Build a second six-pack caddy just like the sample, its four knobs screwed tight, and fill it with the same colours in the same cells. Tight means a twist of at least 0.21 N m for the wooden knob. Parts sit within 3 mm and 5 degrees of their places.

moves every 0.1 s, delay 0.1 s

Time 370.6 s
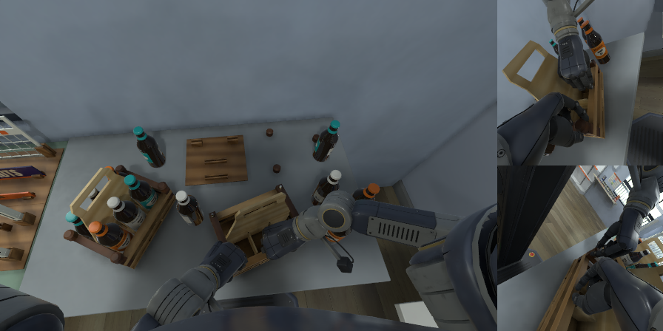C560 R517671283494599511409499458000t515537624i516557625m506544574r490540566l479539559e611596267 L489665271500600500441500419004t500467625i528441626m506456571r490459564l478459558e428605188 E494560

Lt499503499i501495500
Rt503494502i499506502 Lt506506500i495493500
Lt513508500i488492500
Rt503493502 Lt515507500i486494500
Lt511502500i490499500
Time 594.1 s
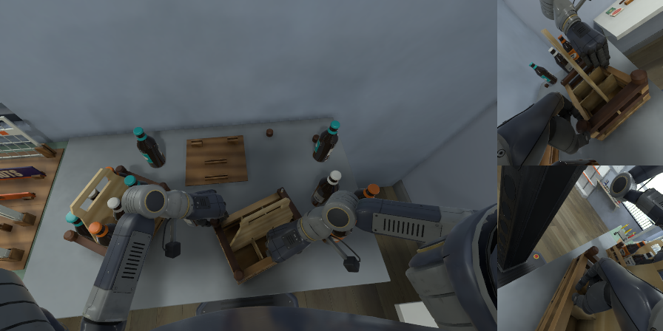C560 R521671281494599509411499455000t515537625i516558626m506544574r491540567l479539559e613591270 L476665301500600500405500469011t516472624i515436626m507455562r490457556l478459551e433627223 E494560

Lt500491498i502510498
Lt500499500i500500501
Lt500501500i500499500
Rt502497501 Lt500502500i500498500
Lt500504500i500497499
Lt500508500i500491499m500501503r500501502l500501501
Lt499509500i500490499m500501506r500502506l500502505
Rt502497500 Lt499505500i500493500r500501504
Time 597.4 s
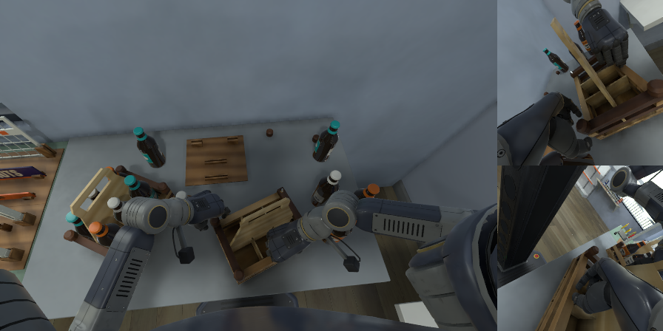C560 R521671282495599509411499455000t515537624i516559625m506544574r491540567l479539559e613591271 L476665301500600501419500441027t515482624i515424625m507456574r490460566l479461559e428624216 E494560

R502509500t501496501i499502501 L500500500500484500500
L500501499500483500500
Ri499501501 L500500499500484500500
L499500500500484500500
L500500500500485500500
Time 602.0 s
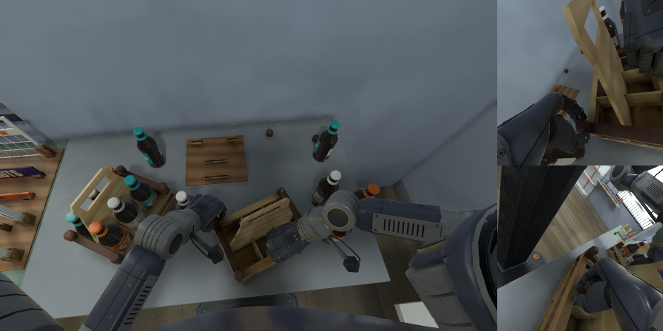C560 R520671281495599509411499455000t515536624i516557626m506544574r491540567l479539559e613592271 L476666301500600500450500413019t515471624i524436626m506437625r490460562l479461556e428621210 E494560

Ri499503501 Li498515495r500500497l500500498
Rt501498501i499504501 Lt503474490m499511495r500500497l500500498
Lt503473490l500499498
Li497516495r500499498l500499498
Rt501498501 L500500500500501500500t503472489i497516494l500499498
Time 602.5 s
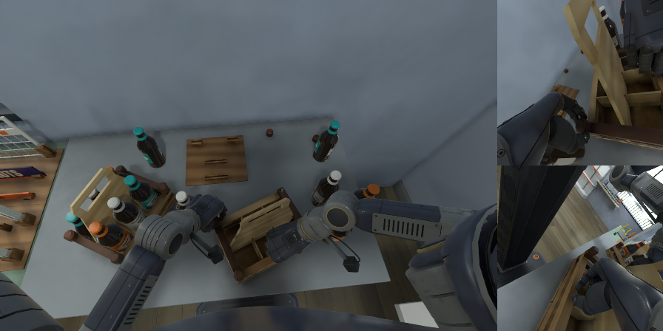C560 R520671281494599509411499455000t515536624i516557625m506544574r491540567l479539559e613592270 L476666301500600500450500413018t515470624i525437626m506438625r490460559l479460553e428621210 E494560

Rt501498501 L500500500500504500500t504471489i497517494m500512495r500499499
Ri499504501 L500500500500509500500r499499499l500499499
Rt501498501 L500500500500511500500i496517494
Rt501498501 L501500499500511500500
L501500499500512500500t504470488r500499499
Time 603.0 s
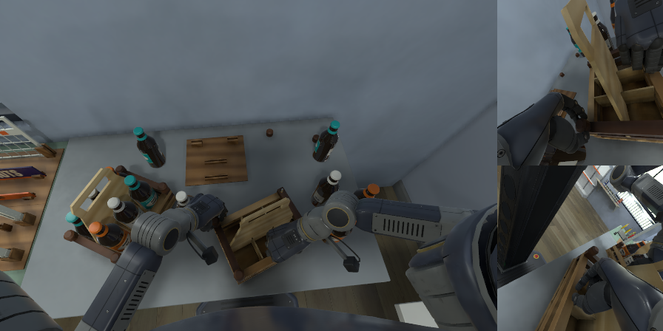C560 R520671281494599509411499455000t515536624i516557625m506544574r491540567l479539559e613592271 L475666301500600500441500419018t515470624i525437626m506438625r490459557l478458551e427622211 E494560

L501500499500512500500t504468487i497518493m499513494
L501500499500511500500t505467486i497519493r500498499
L500500499500511500500m500513494
L500500500500512500500
L500500500500512500500
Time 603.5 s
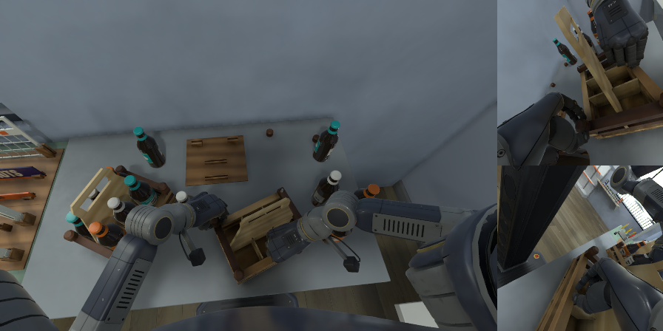C560 R521671281495599509411499455000t515537624i516558625m506544574r491540567l479539559e613592270 L476666301500600501425501434018t515470624i523436626m505438625r490457556l478458551e428623214 E494560

L501500500499511500500
L501500500499511500500
L500500499500511500500
L500500499500511500500
L501500499500512500500
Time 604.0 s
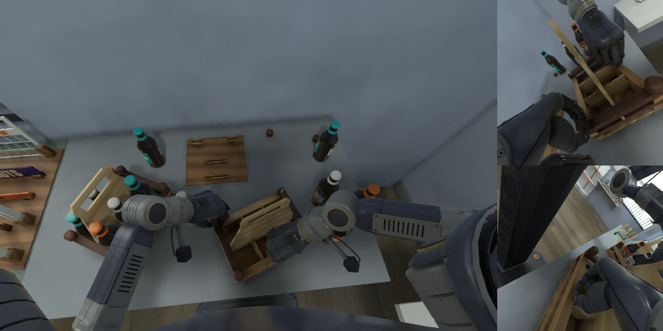C560 R521671281495599509411499455000t515537624i516558626m506544574r491540567l479539559e613592270 L476666301501600500411501454018t515470624i523436626m506438625r490457556l478458551e431626220 E494560

L501500500500512501500
L501500499500511500500
L501500499500511500500
L501500499500512500500
L501500499500511500500
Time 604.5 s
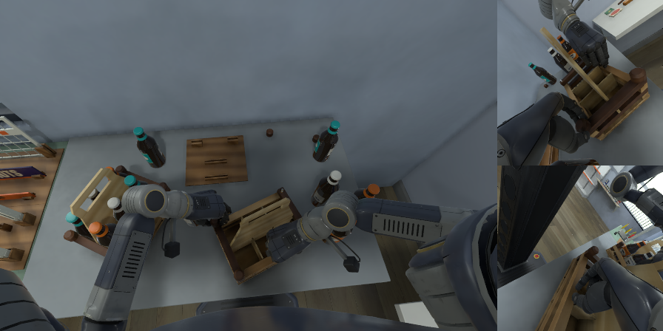C560 R521671281495599509411499455000t515537624i516558625m506544574r491540567l479539559e613592270 L476666301500600500404501472018t515470624i523437626m506438625r490457556l478458551e434628224 E494560

Rt501497500 L500500499500511500500
L500500499499512501500
L501500500499512501500
L500500500500511500500
L500500499500511500500
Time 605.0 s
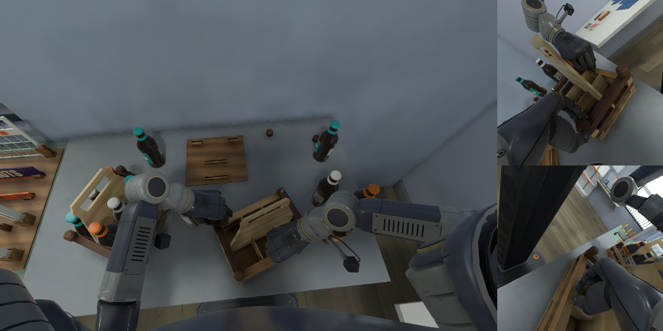C560 R520671281494599509411499455000t515536624i516557625m506544574r491540567l479539559e613592270 L476666301500600500400500496018t515470624i523437626m506438625r490457556l478458551e441630231 E494560

L500500499500511500500
Rt501499501 L500500499500511500500
L501500499500511501500
L501500499500511501500t504467486m499512495
Rt501499501 L500500499500512500500
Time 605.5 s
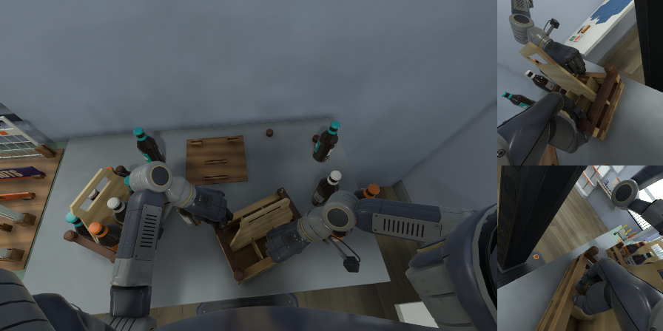C560 R520671281494599509411499455000t515536624i516557625m506544574r491540567l479539559e613592270 L476666301500600500401500515018t515470624i523437626m506438625r490457556l478458551e445630236 E494560

L500500499500512500500
L500500499500511500500
L500500499500511500500
Ri499504501 L500500499500511500500
L500499499500507500500
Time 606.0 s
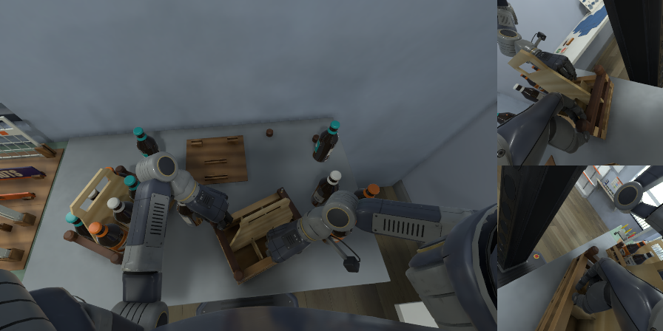C560 R520671281495599509411499455000t515537624i516558626m506544574r491540567l479539559e613592270 L476666301501600500407501536018t515470624i523437626m505438625r490457556l478458551e449630241 E494560

L500499499500503501500
hold
hold
Lt503467486i498520492m501510496
hold
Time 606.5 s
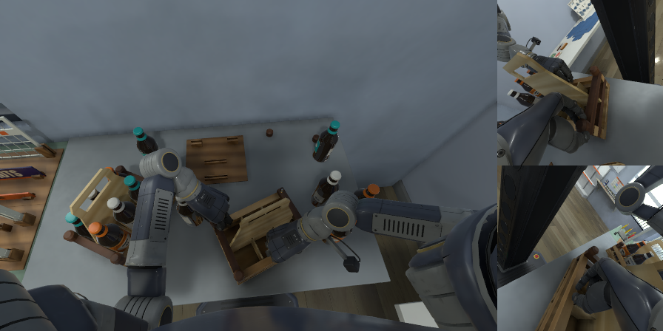C560 R520671281495599509411499455000t515537624i516558626m506544574r491540567l479539559e613591270 L475666301500600500410500543018t515470624i523436626m505438625r490457556l478458551e450630243 E494560

Rt501497500
Ri499503501 L500498498
hold
Rt501498501 L500500499m499512495
hold
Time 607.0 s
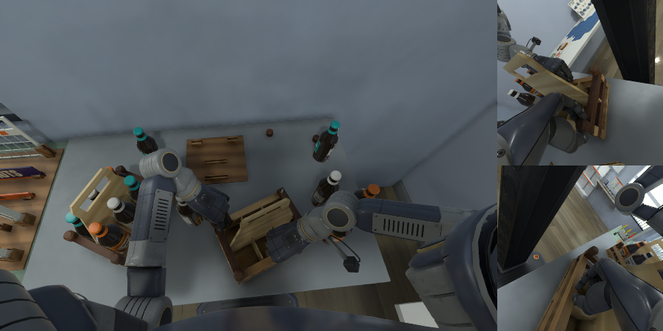C560 R520671281494599509411499455000t515536624i516557625m506544574r491540567l479539559e613592270 L476666301500600500409500543018t513470624i525438625m507437625r490457556l478458551e450630243 E494560

hold
Lt507467486
Ri499504501
hold
Lt506471489i496516494m500510496
Rt501499501 Lt502488497i498507498m500504499
Lt500501500i500499500m500499500
Lt500502500i501498500m500498500
Ri499504501 Lt500502500i500497500m500497500
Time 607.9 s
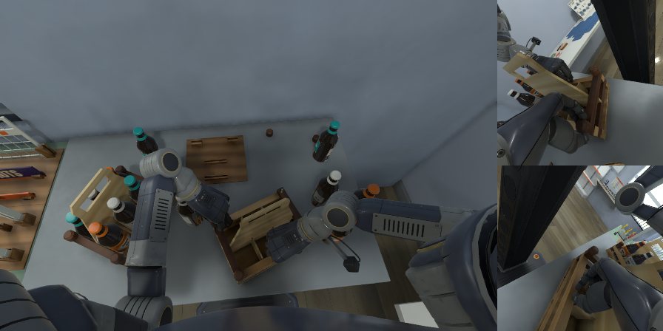C560 R520671281494599509411499455000t515537625i516558626m506544574r491540567l479539559e613591270 L476666301500600500410500543022t513473625i526436626m506436625r490457556l478458551e450630243 E494560

Lt500503500i500496500m500496500
Rt501497500 Lt501508500i499491500m500491500r500502504l501502502
Lr500501503l501503503
Lt501504500i499495500m500495500r500502507l500502505
Rt501498501 Li499499500
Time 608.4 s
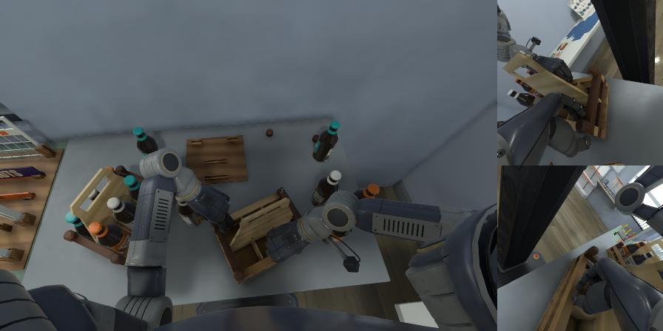C560 R520671281494599509411499455000t515536624i516557626m506544574r491540567l479539559e613592270 L476666301500600500410500543038t514480625i525427626m506427625r490458559l479461553e450630243 E494560

Lt501499500r500500504l500500503
Lr500500502
L500499499500499500500r500500502l501500502
L500499500500485500500
L500500500500467500500l500500502
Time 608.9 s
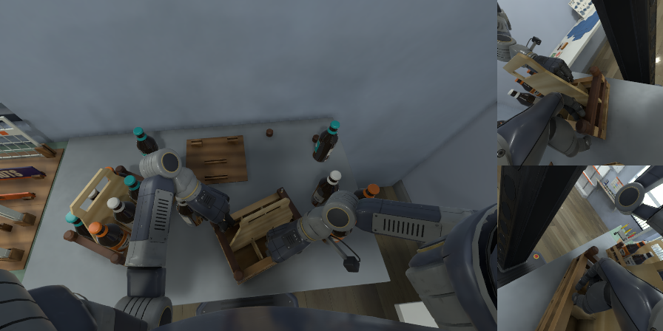C560 R520671281494599509411499455000t515537624i516557626m506544574r491540567l479539559e613592270 L476665301500600500408500539038t515480625i524427626m506427625r490459565l479461558e450630243 E494560

L499500499500458500500r500501501
L499499499501457500500l500500501
L499499499501457499500
L500500499501456499500
Rt501497501 L500500499500455500500
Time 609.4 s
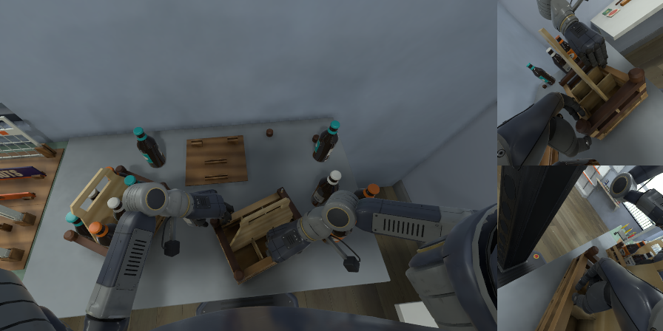C560 R520671281494599509411499455000t515537624i516557626m506544574r491540567l479539559e613592271 L475665301500600500407499463038t515480625i524427626m506427625r490460566l479461559e435628224 E494560

L500500499500456500500
L500500500501456500500
L500499500501458500500
L501498500501471499500
hold
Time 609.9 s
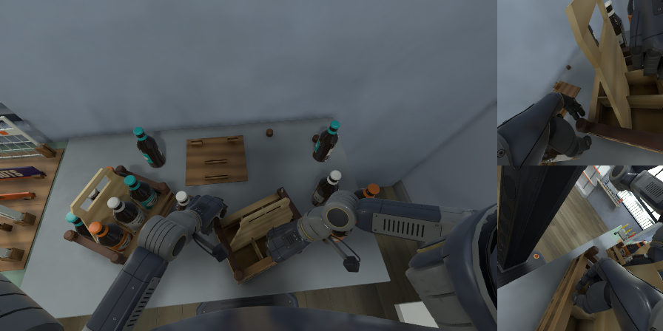C560 R520671282494599509411499455000t515537624i516557626m506544574r491540567l479539559e613592271 L476665301500600500464500407038t515480625i524427626m506427625r490460566l479461559e429621209 E494560

hold
hold
Lt500495500i500506500m500505500
hold
Ri500504501 Lt500495500i500506500m500505500
Rt501496500 Lt500495500i500506500m500505500
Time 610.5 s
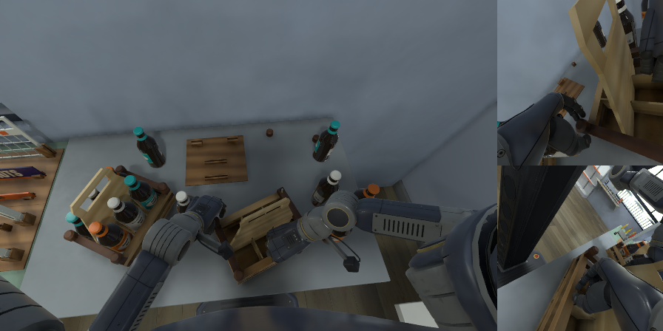C560 R520671282495599509411499455000t515537624i516557626m506544574r491540567l479539559e613592271 L476665301500600500465500406030t515476625i524431626m506430625r490460566l479461559e429621209 E494560

Lt500495500i500506500m500505500
R503509500 Lt500495500i500506500m500505500
Lt500500499i500501500m500506500
Ri499505501 Lt501489497i499506498m500505498r500500499l500500499
Rt500498501 Lt502476492i498512496m500510495r500500497l500500498
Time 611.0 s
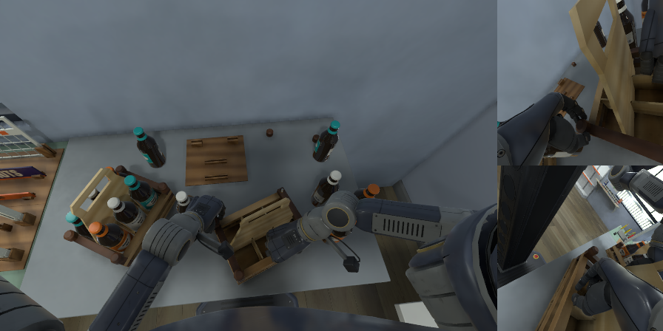C560 R520671281494599509411499455000t515535624i516557625m506544574r491540567l479539559e613592270 L476665301500600500465500406021t515473624i524437626m506437626r490460566l479461559e429621209 E494560

Lt503469488i497516494m499513493l501500497
Rt500499501 L500500500500502500500t503471489m499512494r500500497
R503510500 L500500500501508500500t503471489i497516494m499513494r500500497l501499497
R503509500 L500499500501513500500t503476492i498513496m500510496r500500497
L500500500500515500500r500500497l500500498
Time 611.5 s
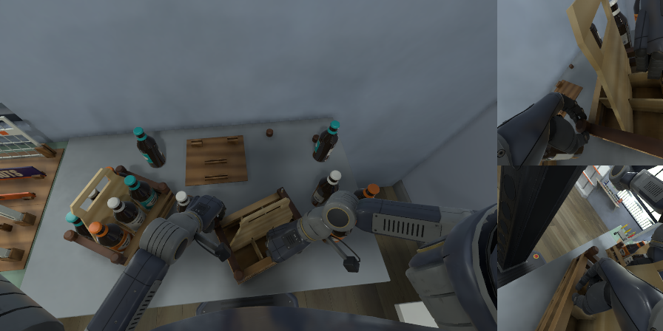C560 R520671282494599509411499455000t515536624i516558625m506544574r491540567l479539559e613592271 L476665301500600501458501409019t515471624i524437626m506437625r490460562l479460555e428621209 E494560

Rt501498501 L500500500500516500500r500500497l500500498
L500500500500516500500l500500498
L500500500500515500500
L500500500500515500500i497514495r500499498l500499498
L501500500500515500500
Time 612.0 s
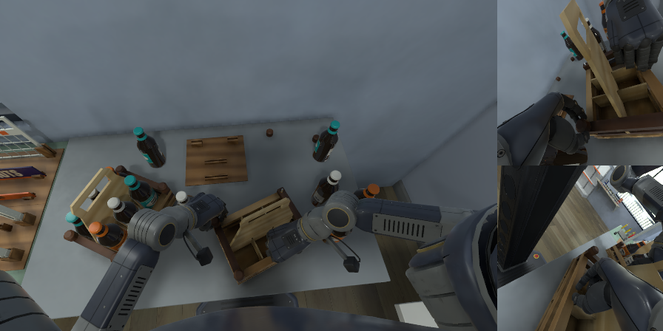C560 R521671281495599509411499455000t515537624i516558625m506544574r491540567l479539559e613591270 L476665301500600500431500427019t515471624i524437626m506437625r490460558l479460552e427623213 E494560

L501500500500515500500
L500500500500516500500r499498499l500499499
L500499500500516500500t503472490i498515495m500511495
L500499500500515500500t503476492i498514496m500510496
Ri500503502 L500500500500515500500r500499499
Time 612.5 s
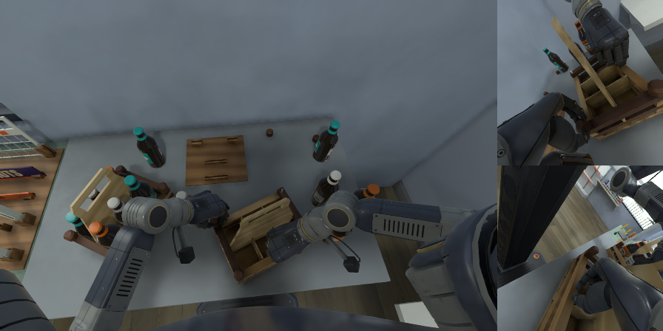C560 R521671281495599509411499455000t515537624i516558625m506544574r491540567l479539559e613591270 L476665301500600500414500448019t515471624i524437626m506437625r490458556l478458551e429625217 E494560

L501500500500515500500t503474491i498515495m499511495
L501500500500515500500t502476492i498514495m499510496
Ri499505501 L501500500500515500500t502472490i497515494m499511495
L500500499500515501500t503469488i497517494m500512495
L500500499500515501500t503466486i497518493m500513494
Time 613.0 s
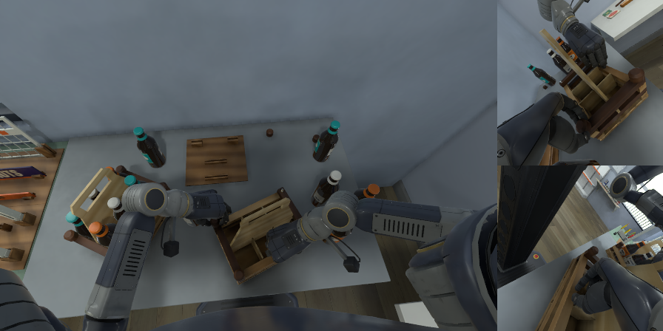C560 R520671281494599509411499455000t515536625i516556626m506544574r491540567l479539559e613592270 L476665301501600500403501475019t515471624i524437626m506438625r490457556l478458550e434628224 E494560

L500500500500516500500t503468487
Ri499505501 L500500499499516500500t503476492i497513496m500509496r500499500
L500500499500515500500t503474491i496514495m499510496
Ri499506501 L500500499500515500500t503475492i497513496m499509496
L500500499500515500500i497514495
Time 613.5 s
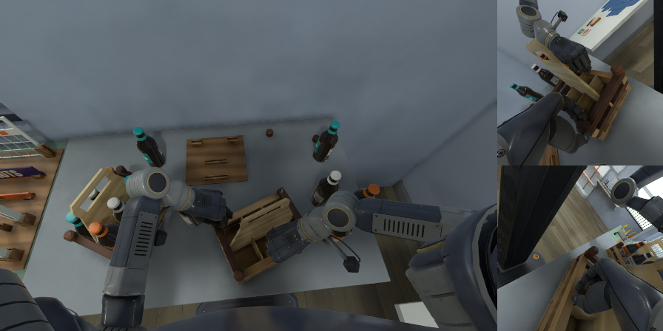C560 R520671281494599509411499455000t515536624i516557626m506544574r491540567l479539559e613591270 L476665301501600500400500507019t515471624i524437626m506438625r490457556l478458550e443630233 E494560

L500500499500515500500t503474491m500510496
L500500499500515501500t503471489i497516494m500511495
L500500499500515501500
L500500500500515500500t502476491i498514495m500509496
L500500500499513500500
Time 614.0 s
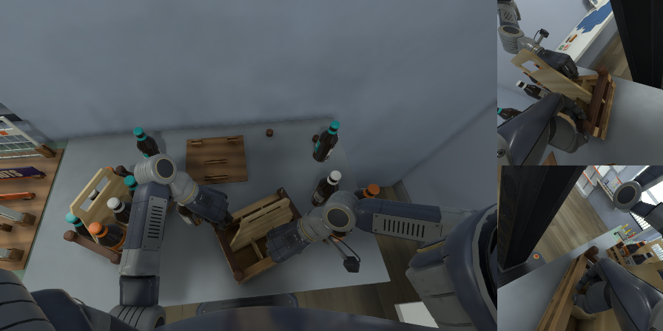C560 R520671281494599509411499455000t515537624i516558626m506544574r491540567l479539559e613591270 L475665301500600500405500532019t515471624i523437626m506438625r490457556l478458550e448631239 E494560

L500500499500507500500
hold
L500500499500500500500
hold
Lt501485496i499508498m500505498
Rt500497501i499504501 Lt500497500i500501500m500501500
Lt500501500i500499500m500499500
Rt501497501 Lt500502500i500498500m500497500
Lt500503500i500496500m500496500
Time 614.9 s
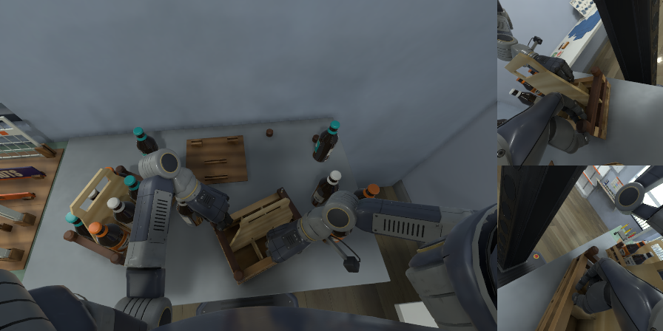C560 R520671281494599509411499455000t515537624i516558626m506544574r491540567l479539559e613591270 L476665301500600500409500541023t515474625i524436626m505436625r490457556l478458550e450630243 E494560

Lt500505500i500493500m500494500r500501501l500501501
Rt501496501 L500500500t500507499i500492499m500492500r500501502l501503503
Lt500504500r500502506l500501504
Lm501496500r500501504l500501503
Lr500501507l500500506
